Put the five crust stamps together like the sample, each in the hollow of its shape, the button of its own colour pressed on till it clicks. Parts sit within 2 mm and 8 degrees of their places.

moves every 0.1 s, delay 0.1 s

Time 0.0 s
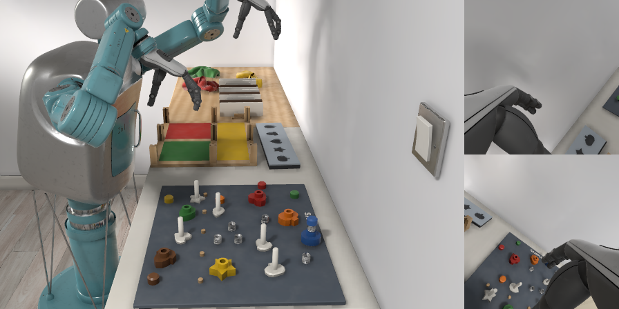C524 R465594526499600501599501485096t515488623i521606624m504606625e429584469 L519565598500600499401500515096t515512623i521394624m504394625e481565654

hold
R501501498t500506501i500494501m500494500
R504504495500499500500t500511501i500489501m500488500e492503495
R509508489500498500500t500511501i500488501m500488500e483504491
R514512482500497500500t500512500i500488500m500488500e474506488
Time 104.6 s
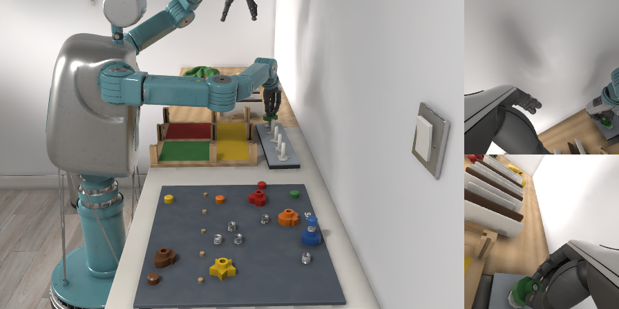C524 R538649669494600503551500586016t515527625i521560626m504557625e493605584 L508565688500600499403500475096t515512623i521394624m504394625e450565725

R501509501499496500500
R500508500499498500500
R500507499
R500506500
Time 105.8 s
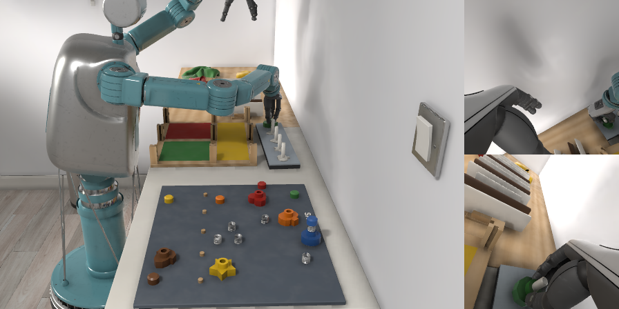C524 R538655669494600501548502588016t515527625i521560626m504557625e493608585 L508565688500600499403500475096t515512623i521394624m504394625e450565725

hold
Rt500504499i500496499
Rt501500500i500499500
Rt500499500i500501500m500501500
Rt500498500i500502500m500502500
Rt500498500i500502500m500503500
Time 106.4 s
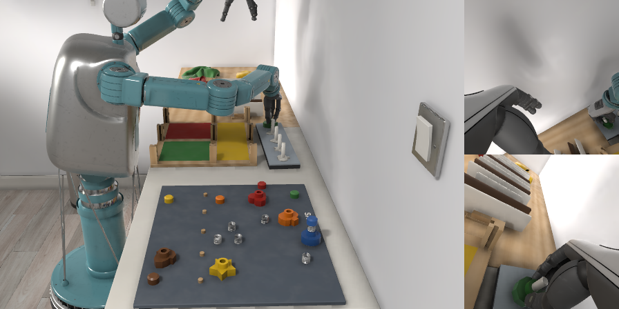C524 R538655669494600501548502588019t515526625i521561626m504557625e493608585 L508565688500600499403500475096t515512623i521394624m504394625e450565725

Rt500497500i500503500m500504500
Rt500493500i500509500m500512500
R500501500t500490500i500513500m500514500
Rt500494499i500510499m500513500
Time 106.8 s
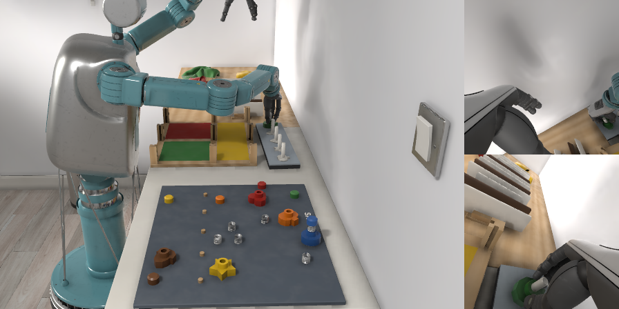C524 R538655669494600501548502588030t515521625i521567626m504565625e493608585 L508565688500600499403500475096t515512623i521394624m504394625e450565725

Rt500499499
hold
Rt500501500
R500499500
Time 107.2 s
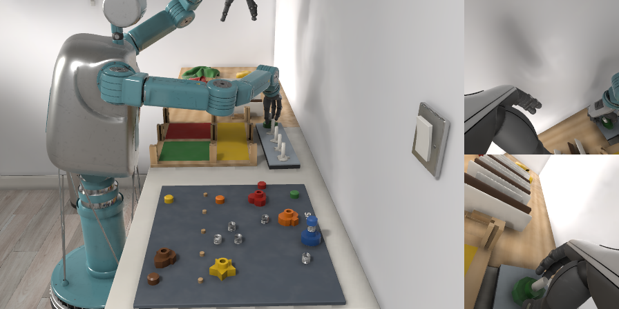C524 R538655669494600501548502588042t515518624i521575625m504575625e493608585 L508565688500600499403500475096t515512623i521394624m504394625e450565725

R500497500
R500492500
R500487499
R500483499
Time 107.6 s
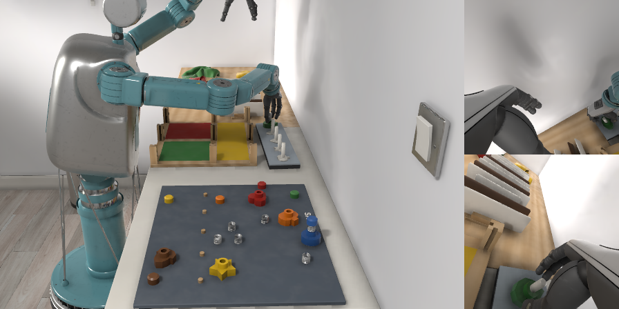C524 R538652668494600502548502588042t515518624i521575625m504575625e493607585 L508565688500600499403500475096t515512623i521394624m504394625e450565725

R500481500e501487500
R500480501
R500481501
R499486500
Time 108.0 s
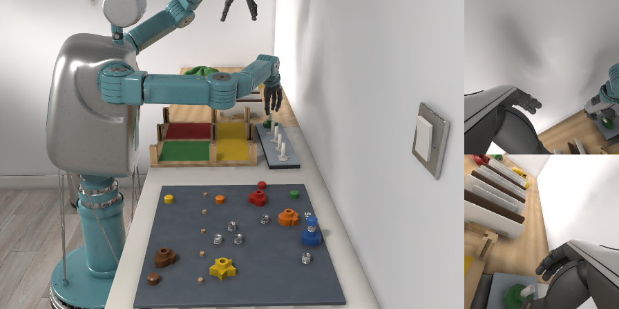C524 R538644669494600502548502588042t515518624i521575625m504575625e493602585 L508565688500600499403500475096t515512623i521394624m504394625e450565725

R500490501
R500494501
hold
hold
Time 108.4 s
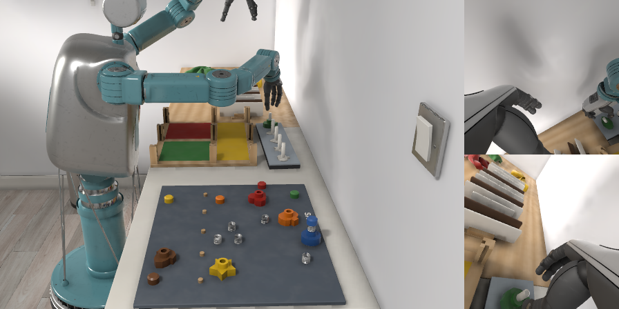C524 R538641669494600501548502588042t515518624i521575625m504575625e493601585 L508565688500600499403500475096t515512623i521394624m504394625e450565725

hold
R500499497
R499497494500501500500
R496493489500502500500
R493491484500503500500
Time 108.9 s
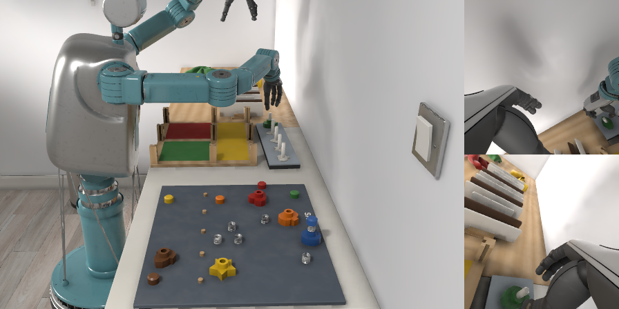C524 R538640666494600502549502587042t515518624i521575625m504575625e493600582 L508565688500600499403500475096t515512623i521394624m504394625e450565725

R493491476500504500500
R493492469500505500500
R493496460500506500500e494496459
R493499452499507500500
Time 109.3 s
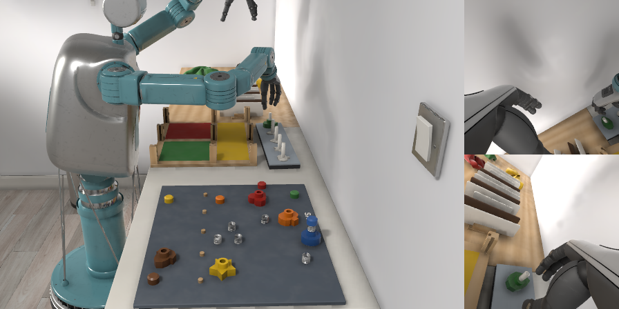C524 R535637654495600502555501583042t515518624i521575625m504576625e492599568 L508565688500600499403500475096t515512623i521394624m504394625e450565725

R492501446499507500500
R491502445500507500500
R491503447500507500500
R490503450500508500500
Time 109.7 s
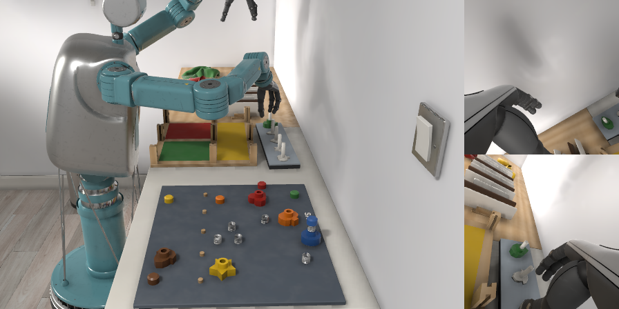C524 R531638632496600503564501577042t515518624i521575625m504576625e485600548 L508565688500600499403500475096t515512623i521394624m504394625e450565725

R490502449499508500500e474498459
R491502447499507500500
R492501446499507500500
R493501446499507500500
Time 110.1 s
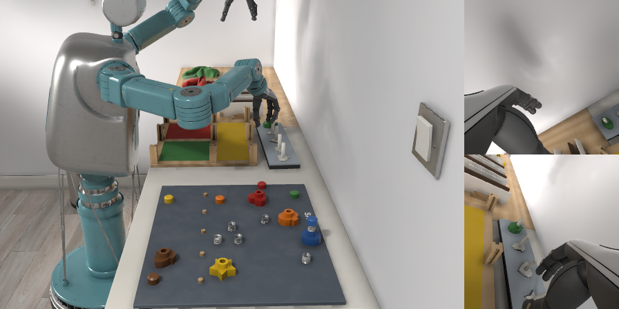C524 R527638610497600502572501569042t515518624i521575625m504576625e473600531 L507565688501600499403500475096t515512623i521394624m504394625e450564725

R494500446500507499500
R493502446500507500500
R492502446499508500500
R490502446499508500500
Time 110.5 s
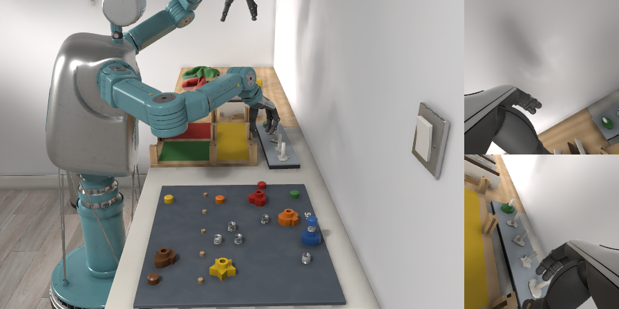C524 R524639587498600502579500561042t515518624i521575625m504576625e457599518 L508565688500600499403500475096t515512623i521394624m504394625e450564725

R488502445499507500500
R488501444499507499500
R489501444499508499500
R489500446500508500500e462499488
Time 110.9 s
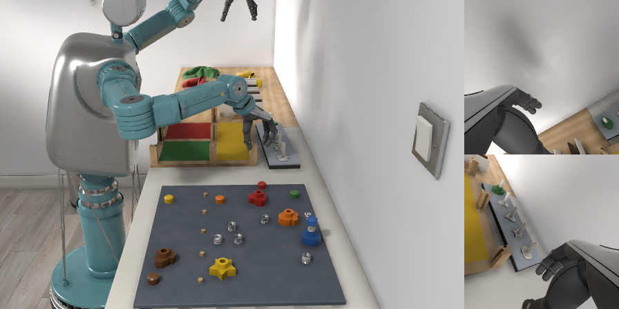C524 R519639564500600502585499552042t515518624i521575625m504576625e439597510 L508565688500600499403500475096t515512623i521394624m504394625e450564725

R491500446500507500500
R491500447500507500500
R484499450499506500500
R475499454499505500500e462499497
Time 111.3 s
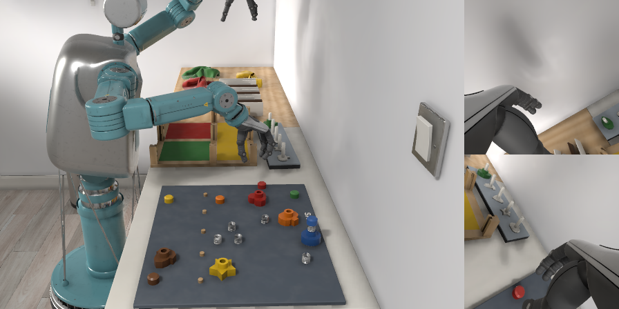C524 R514639542500600502590499544042t515518624i521575625m504576625e425596507 L508565688500600499403500475096t515512623i521394624m504394625e451565725

R471500456499505500500
R471500456500505500500
R471499454500504501500
R471498453500504501500
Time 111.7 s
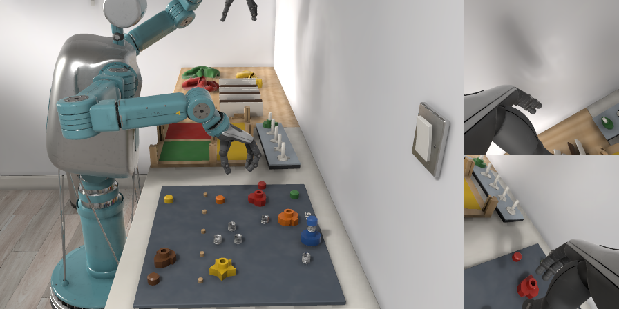C524 R502639523501600501593499538042t515518624i521575625m504576625e409596507 L508565688500600499403500475096t515512623i521394624m504394625e451565725

R470499454500504501500e472505504
R470499455500504500500
R469497455500504500500
R470497455499504501500
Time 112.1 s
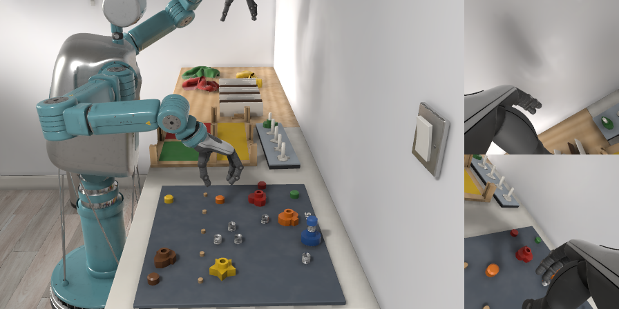C524 R489638504501600502595499532042t515518624i521575625m504576625e398598509 L507565688501600499403500475096t515512623i521394624m504394625e450565725

R473498457499504501500
R474500460500504500500
R474501462500504500500
R475500465500504500500
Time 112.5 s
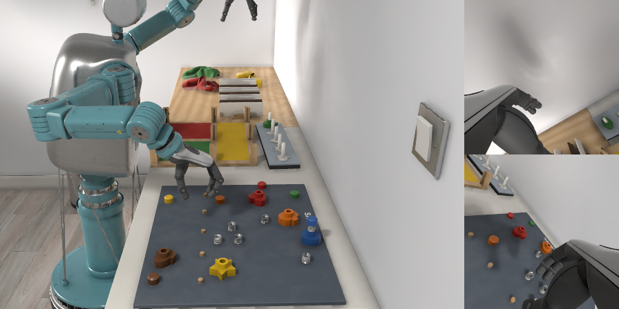C524 R478638487501600502596499527042t515518624i521575625m504576625e393599511 L508565688500600499403500475096t515512623i521394624m504394625e450565725

R476499467500503501500
R478499469499503501500
R481502472499503501500
R485506475
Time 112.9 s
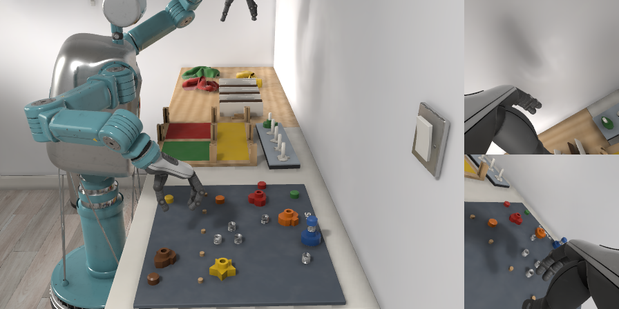C524 R469638474500600501597499522042t515518624i521575625m504576625e392599511 L508565688500600499403500475096t515512623i521394624m504394625e450565725

R489511478500502500500
R492513479
R493514482499502500500
R494514486
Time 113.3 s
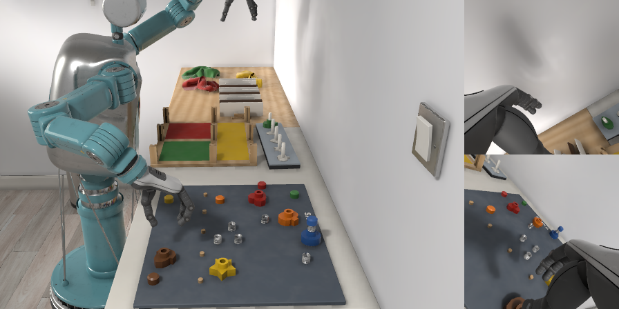C524 R465643465501600501598499520042t515518624i521575625m504576625e395601510 L508565688500600499403500475096t515512623i521394624m504394625e450565725

R496514490
R498514494
R500514497
R501512499
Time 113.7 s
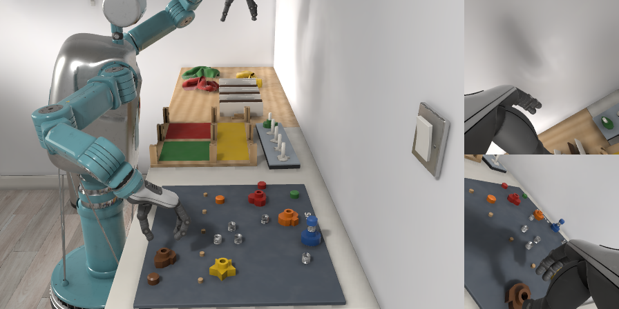C524 R464649462500600501598499520042t515518624i521575625m504576625e396603510 L508565688500600499403500475096t515512623i521394624m504394625e450565725

R501510499
R500508500
R500506500
R500504500
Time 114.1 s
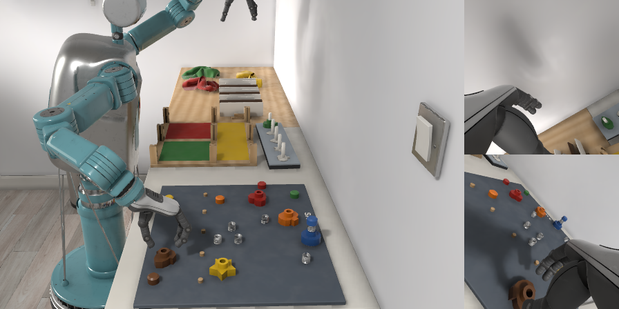C524 R464652462500600501598500520042t515518624i521575625m504576625e397605510 L508565688500600499403500475096t515512623i521394624m504394625e450565725

hold
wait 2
R500501500
R500503500
R500506499
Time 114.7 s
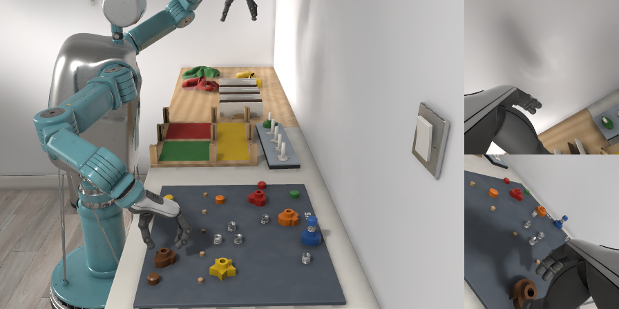C524 R464653462500600501598500520042t515518624i521575625m504576625e397605510 L508565688500600499403500475096t515512623i521394624m504394625e450565725

R500508499
R500509499
R500509499
R499507500
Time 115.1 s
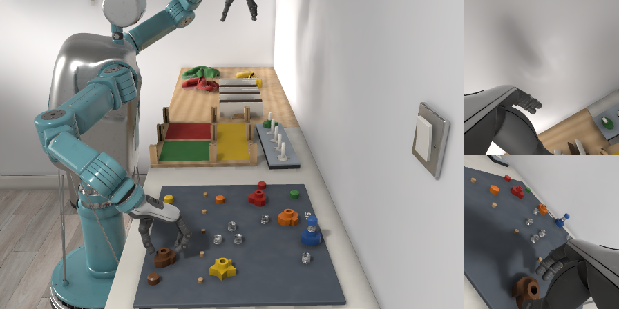C524 R464656462500600501598500520042t515518624i521575625m504576625e397607510 L508565688500600499403500475096t515512623i521394624m504394625e450565725

R499504500
hold
hold
hold
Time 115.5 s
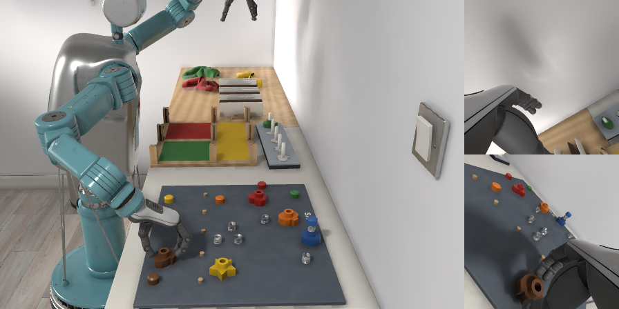C524 R464658462500600501598499520042t515518624i521575625m504576625e397607510 L508565688500600499403500475096t515512623i521394624m504394625e450565725

Rt500505500i500496500m500495500
hold
Ri500496500m500495500
Rt500504500i500496500m500495500
Rt500504500i500496500m500495500
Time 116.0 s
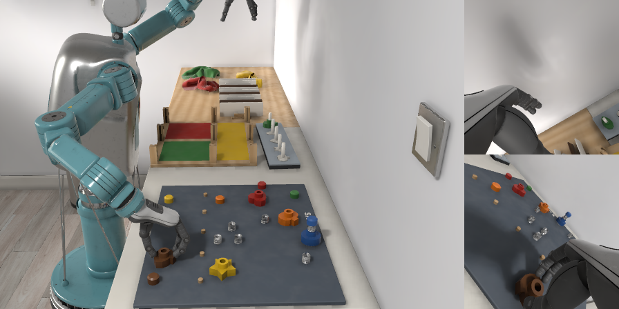C524 R464658462500600501598500520033t515523624i521570625m504570626e397607510 L508565688500600499403500475096t515512623i521394624m504394625e450565725

Ri500496500m500494500
Rt500504500i500496500m500500499
Rt500503500i500499500m500498499
Rt500507498i500497499m500497498
Rt500508498i500496499
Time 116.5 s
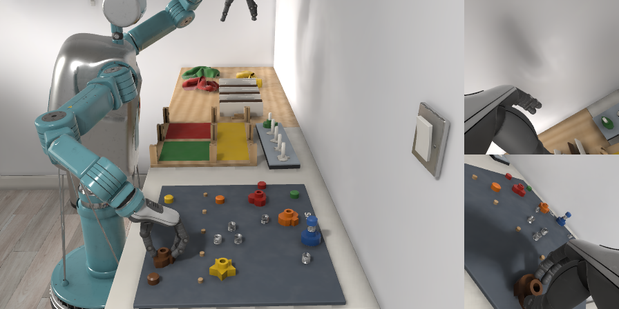C524 R464658462500600501598500520030t515524625i521568626m504568625e397607510 L508565688500600499403500475096t515512623i521394624m504394625e450565725

hold
Rt500509498i499495499m500496499
R500500500t501510498
R500499500i499494499
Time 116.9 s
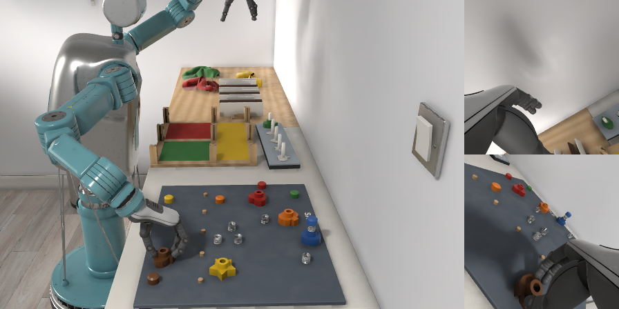C524 R464658462500600501598500520030t515524624i521568625m504568625e397607510 L508565688500600499403500475096t515512623i521394624m504394625e450565725

hold
Rt501510498
Rt500506499i500497499m501497499
hold
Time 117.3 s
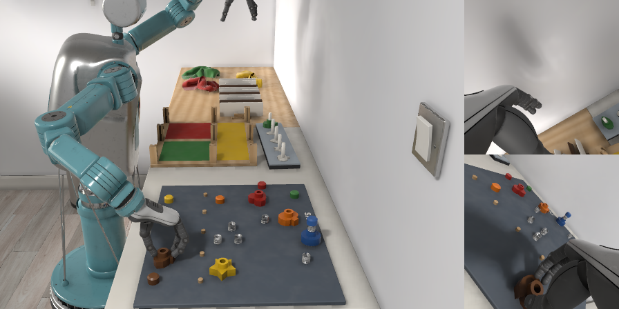C524 R464658462500600501598500520028t515525624i521568626m504568625e397607510 L508565688500600499403500475096t515512623i521394624m504394625e450565725

hold
hold
Rt501505499i500497499m500497499
Ri500497499m500497500
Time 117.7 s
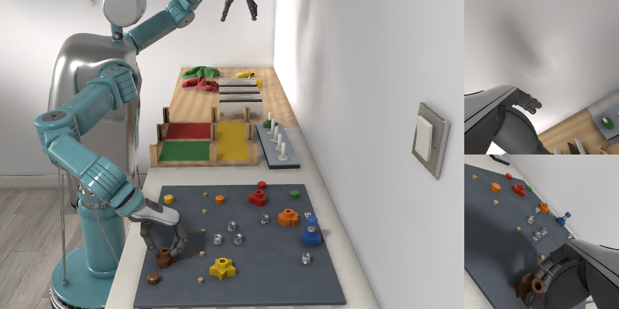C524 R464657462500600501598500520021t515530623i521565625m505565624e397607510 L508565688500600499403500475096t515512623i521394624m504394625e450565725

Rt500501500i500499500m500499500
hold
Rt500501500i500499500m500499500
R501498500t500503500i500498500
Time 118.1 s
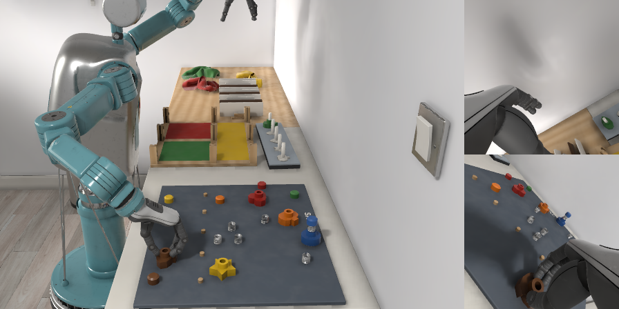C524 R464657462500600501598500520020t515530623i521565625m504564625e397607510 L508565688500600499403500475096t515512623i521394624m504394625e450565725

R500496500i500497500m500498500
R500490500t500504499m500498500
R500484499t500505498i499496499m500497499
R502479502t500505499
